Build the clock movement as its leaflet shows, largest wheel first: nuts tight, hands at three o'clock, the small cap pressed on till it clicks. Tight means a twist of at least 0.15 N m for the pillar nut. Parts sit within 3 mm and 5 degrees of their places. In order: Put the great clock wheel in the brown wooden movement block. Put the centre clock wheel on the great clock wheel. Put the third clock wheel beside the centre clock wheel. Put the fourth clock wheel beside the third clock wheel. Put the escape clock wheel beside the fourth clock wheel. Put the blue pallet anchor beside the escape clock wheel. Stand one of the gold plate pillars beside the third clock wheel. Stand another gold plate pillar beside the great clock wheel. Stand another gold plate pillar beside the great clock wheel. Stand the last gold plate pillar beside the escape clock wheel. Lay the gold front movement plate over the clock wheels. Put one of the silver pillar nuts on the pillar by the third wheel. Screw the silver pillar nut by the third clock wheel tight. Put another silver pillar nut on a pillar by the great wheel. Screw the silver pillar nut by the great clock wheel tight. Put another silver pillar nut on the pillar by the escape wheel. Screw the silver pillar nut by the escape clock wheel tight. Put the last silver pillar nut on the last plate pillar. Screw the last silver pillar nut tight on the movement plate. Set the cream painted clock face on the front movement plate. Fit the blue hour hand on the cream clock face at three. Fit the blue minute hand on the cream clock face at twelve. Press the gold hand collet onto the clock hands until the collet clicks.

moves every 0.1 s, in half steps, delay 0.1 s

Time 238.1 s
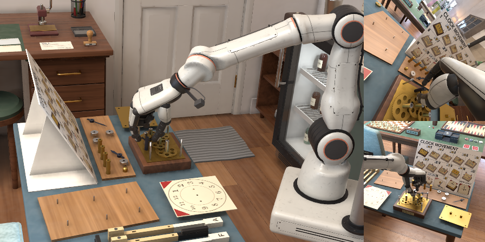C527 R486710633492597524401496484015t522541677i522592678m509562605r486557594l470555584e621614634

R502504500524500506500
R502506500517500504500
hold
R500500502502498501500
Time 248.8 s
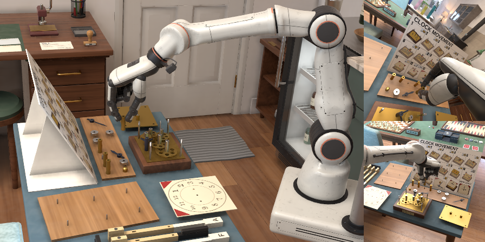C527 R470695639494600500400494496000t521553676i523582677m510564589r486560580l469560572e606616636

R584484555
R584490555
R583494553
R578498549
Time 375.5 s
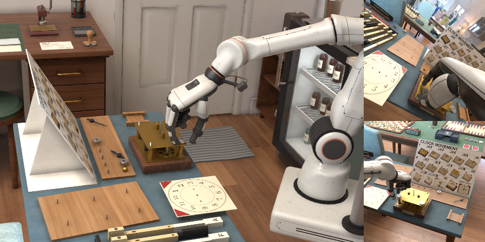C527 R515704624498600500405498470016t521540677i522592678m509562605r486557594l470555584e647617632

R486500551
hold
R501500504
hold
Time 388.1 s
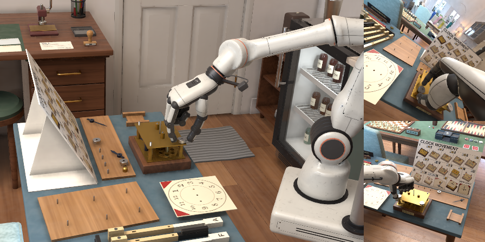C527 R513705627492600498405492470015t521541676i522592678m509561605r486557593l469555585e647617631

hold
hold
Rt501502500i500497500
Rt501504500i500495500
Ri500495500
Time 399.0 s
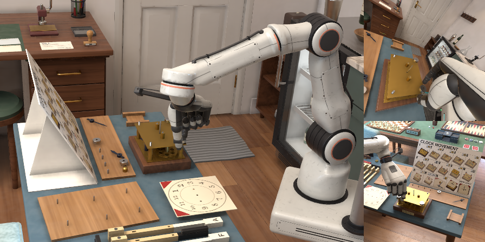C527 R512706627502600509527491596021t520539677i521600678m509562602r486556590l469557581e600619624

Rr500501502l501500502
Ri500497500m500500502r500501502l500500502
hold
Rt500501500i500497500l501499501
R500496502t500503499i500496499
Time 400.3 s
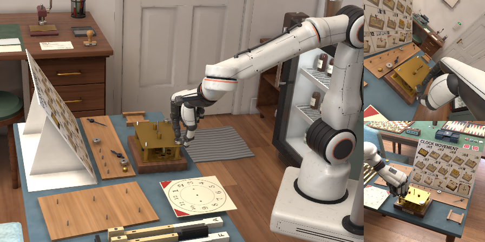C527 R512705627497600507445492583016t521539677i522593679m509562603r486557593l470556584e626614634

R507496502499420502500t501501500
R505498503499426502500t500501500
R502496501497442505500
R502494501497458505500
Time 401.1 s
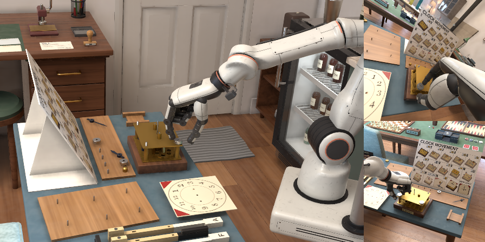C527 R513704627492600502401492512017t521540677i521596679m508562606r486557594l470556584e651618636

R502500501498466500500
R502500501498466500500i500494498
R502500500498466500500i501493498
R502502500498468500500i501492498
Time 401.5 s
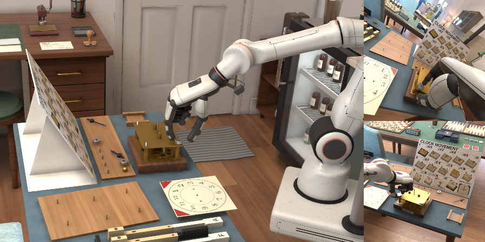C527 R512704627492600500401492487016t521541677i521595678m509562606r486557594l470556584e650618633

R504502499498470499500
R504502499498482499500
Ri501493499
hold
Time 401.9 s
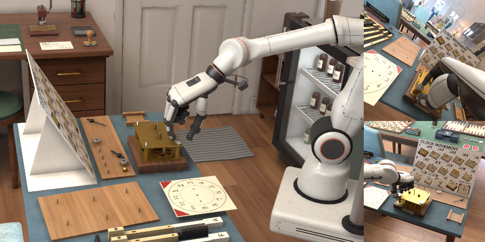C527 R512703628491600498405491470015t521541677i521592678m509561606r486557594l470556584e647617631

hold
R504508499
R504512499i500496499
hold
Ri500497500
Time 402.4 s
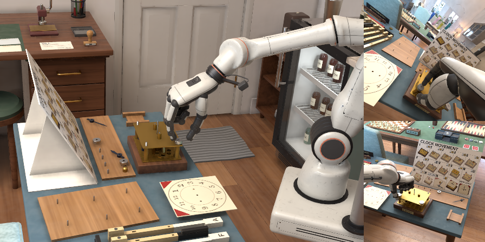C527 R512703627491600498405490471014t521540677i522591678m509561606r486557594l470556584e647617631

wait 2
Rt500505500i501495500
hold
Rt500505500
Rt500505500i501494500
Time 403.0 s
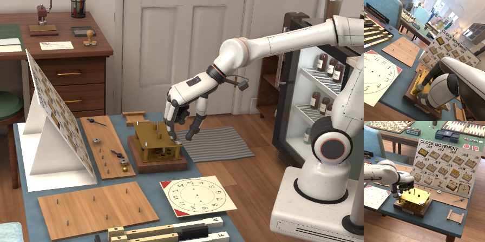C527 R512703627490599498405490471012t521543677i522591678m509561606r486557594l470556584e647617631

Rt500504500
Rt500504500i501493500
Rt500504500i501492499
Rt500504500i501491499
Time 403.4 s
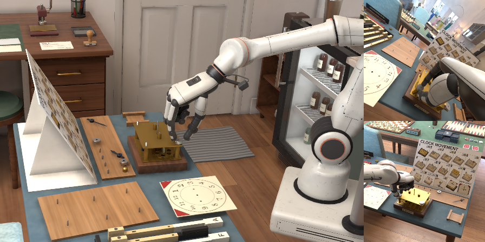C527 R512703627490599498405490471005t522549677i522589679m508561606r486557594l470556584e648617631

Rt500504500i501490499
Rt500504500i501491499
Rt499504500i501490499
Rt499504500i501489499
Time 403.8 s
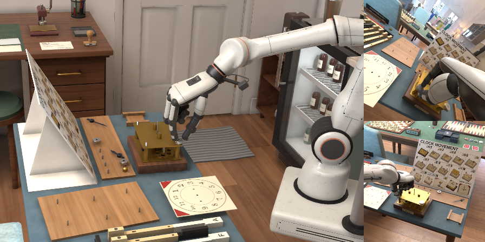C527 R512703627490599498405490471000t522554677i522585680m508561606r486557594l470556584e648617631

R506518500499506494500t500504500i501494498
R506518500499520494500t501502499i502491497m500500499
R506518500501530496500t501507497i502485495m501500496r499501497l500500498
R506518500503534495500t501512495i503479493m501499495r500500496l501500496
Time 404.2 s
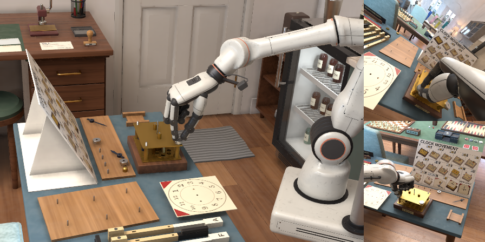C527 R512703627490599497403490477000t521557677i522584680m508562606r486557594l470556584e649617631

R506518500501534496500t502513495i504477492m500500495r500500496
R507518502501534496500m500500495r500500496l501501496
R507516502501526496500m500500495r500500496l501501496
R507516502501514496500m500500496r500500496
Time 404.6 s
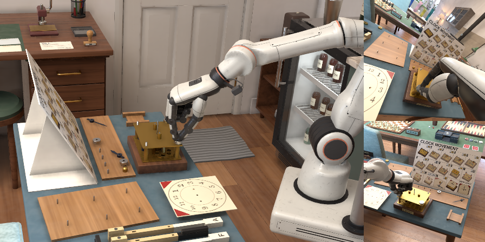C527 R511703627490599499401490502000t521563674i524581679m509561599r486557589l470556580e652618634

Rm500500496r500501496l500501497
Ri502480493m500500496r500501496l500501497
Rm500500496r499501496l500501497
R507516502501508496500t502513495i503475491m500501496r499501497l500501497
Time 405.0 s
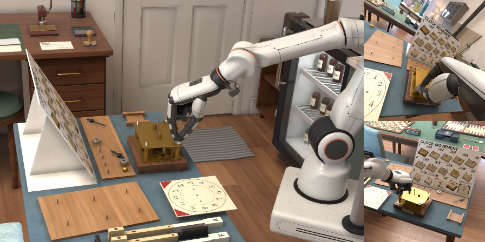C527 R511703627489599500401489508000t521563674i524580679m509562594r486558584l470558576e652618635

R507518502501522496500t503515494i504474490r499502498
R504516501501534496500m500502498r500502498l500501498
R504516501501538496500
R504516501501534496500m500501499r500502499
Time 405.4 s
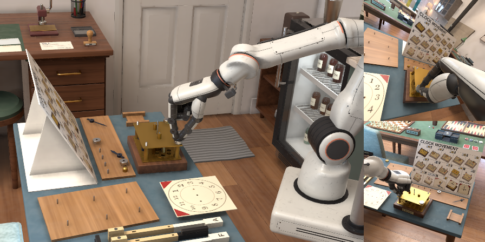C527 R511703627490599501403490521000t521562674i525579679m509563590r486559581l469559573e651618637

R504516501501522496500
hold
R505516503
hold
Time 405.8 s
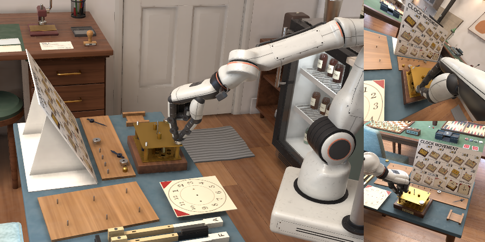C527 R511703627490599503407490536000t519562674i526579679m509564589r486561580l469559572e648618639

R505514503t504515494i501476490
R505506503t504505497i500486493m500499504r500499502l501499502
R505498503t503488501i499504498m500497510r500498505l501498505
R505490503t502479502i497515499m500496512r500497511l501497511
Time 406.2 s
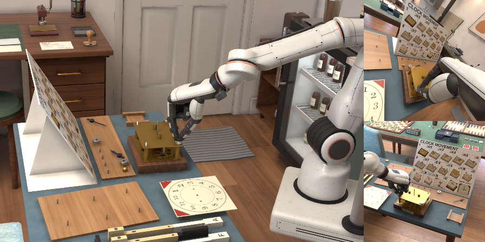C527 R511703627491600503407490536000t519561674i524579679m509563591r486560581l469559573e648618639

R505480503t501477503i497516500m500500511r500498507l501498506
R502478501t500486502m500501506l500499503
R500482500i499504500m500501503r500500503l500500503
R500490500t500499500m500500502l500500503
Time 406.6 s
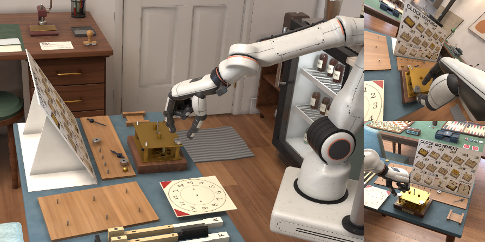C527 R512699627492600503407491537018t521539677i522595678m509562604r486558589l470556581e649618639

hold
Rr500499502l501500502
hold
R500500502500498500500t500502500i500498500
R498500500500490500500t500504499i500497499m500500499l500500499
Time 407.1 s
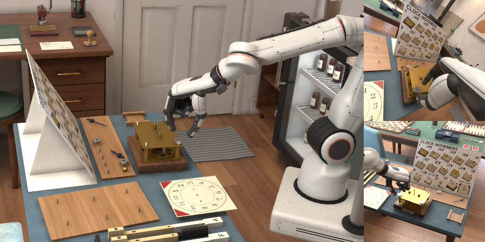C527 R512698627492600503407491537018t521539677i522595678m509561605r486557593l470556585e649618639

R498502499500480500500t501510498i501491498m500500496r500501497l500500497
R500506498500472500500t500502500i500498500m499500500r500501500l500499500
R498506499498470500500t500506499i500495499m500500498r500501498l500500498
R495504497498468500500t499495501i499504501m500501503r500500502l500500502
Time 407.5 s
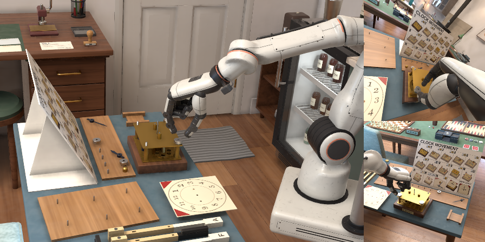C527 R511699626492600502403492521009t522545676i522590677m509561603r486557592l470555584e650618637

R497506497498468500500
R497508497498466500500
R496510499498468500500
R496514499498476500500
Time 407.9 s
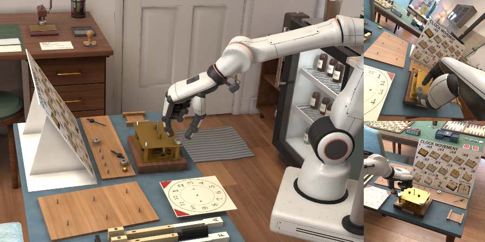C527 R510701625492600500400492496015t521541676i522593678m509562605r486557594l470556585e650618635

R498518500498486500500
R500518502
R502514501
R502506500
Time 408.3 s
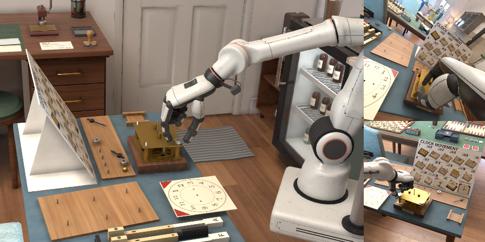C527 R510704625492600499401492487015t521541676i522593678m509562606r486557594l470556585e647617633

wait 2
Rt501501500i500501500
Rt500505500i500496500
Ri500496500
Rt500504500
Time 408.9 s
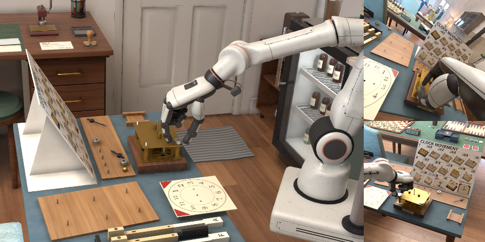C527 R510705625492600499401492487012t521544676i522592678m509562606r486557594l470556585e647617633

Rt500499500i500496500
Ri500496500
Rt500501500i499500500
Rt501507498i501495498m500500498r500500499l501500498
Rt501510498i501492498m500499495r500500496l501500496
R500500502500508500500t501507498i501494498
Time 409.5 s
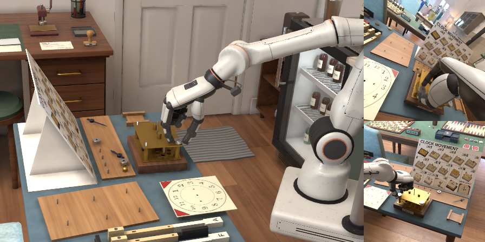C527 R510705625492600499401492487010t521544677i522588678m509562605r486557593l470556585e647617633

R500500502500522500500t500507499m500500495r500500496l501501496
R502502501500530500500t500508498i501493498m500500495r500500496l501501496
R502502500500532500500t501509498i501492498r499500496
R500502500502534500500t502510497i501490497m500500496r499501496l500501497
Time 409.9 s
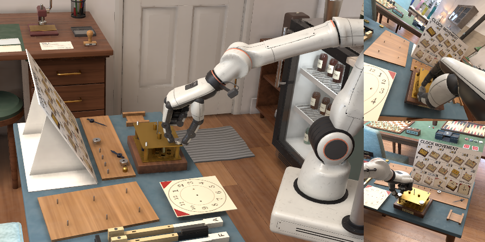C527 R510705625492600499400492501008t521546676i522588678m509562599r486557588l470557579e648617635

R500502502502534500500t503511497i502488496m500500496r500501496l500501497
R500500502502526501500t503514496i502486496m500500496r500501496l500501497
Rm500500496r500501496l500501497
Rt504512497i501489497m500501496l500501497
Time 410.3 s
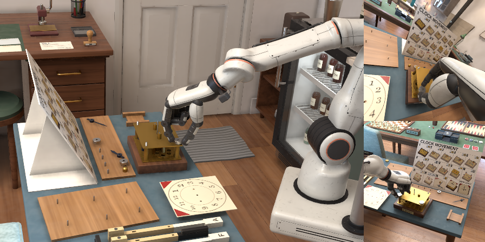C527 R510705625492600502403492524006t520547676i523587677m510562594r486558583l470558575e647617637

Rt504510497i501491497r499502498
Rt504512497i501489497m499501498l500501499
R500502500500514500500t505519494i502483494r499502499
R500502500500534500500t505520494i502481494r500502499
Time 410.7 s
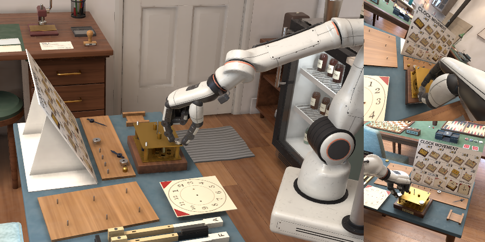C527 R510705625492600502403491524007t520547676i523586677m510563590r486559580l469559573e647617637

R500502500500548500500t506521494
R500502500500542500500i503481494
hold
Rt511521494
